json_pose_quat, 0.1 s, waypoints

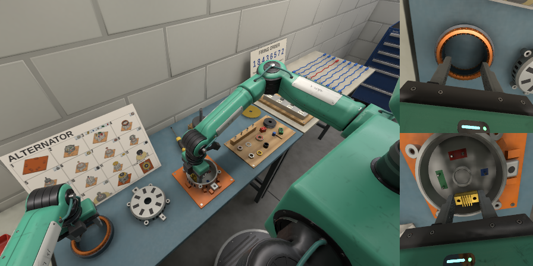R 455 142 31, 0 0 -100, -100 -8 0, 43. L 473 540 62, 0 0 -100, 7 -100 0, 56. Base. Camera 112 369 700, 57 -41 -71, -58 -82 1
{"right": {"position": [0.455, 0.142, 0.031], "rotation": [0.002, -0.735, 0.678, 0.000], "gripper": 0.043}, "left": {"position": [0.473, 0.540, 0.062], "rotation": [0.001, -0.999, -0.036, 0.002], "gripper": 0.056}, "base": [0.000, 0.000, 0.000]}

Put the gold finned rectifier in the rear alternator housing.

{"right": {"position": [0.455, 0.142, 0.029], "rotation": [-0.001, -0.738, 0.675, 0.003], "gripper": 0.033}}
